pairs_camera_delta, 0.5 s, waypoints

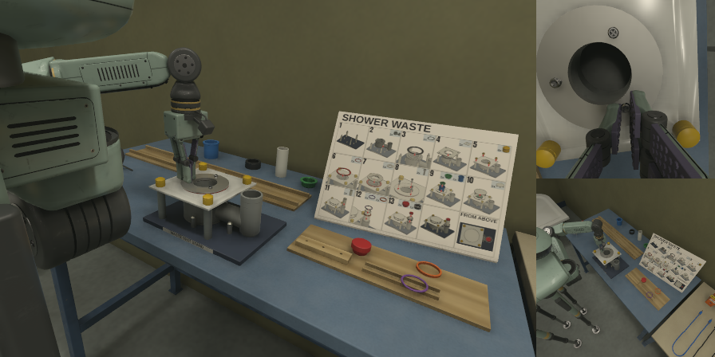R -192 -13 752, -7 93 37, -66 24 -72, 8. Base. Camera 1252, 7 -93 -37

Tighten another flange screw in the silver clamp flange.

position x=+7 y=+0 z=+2 rotation rx=-4.8 ry=+64.3 rz=+26.0 grip=-8
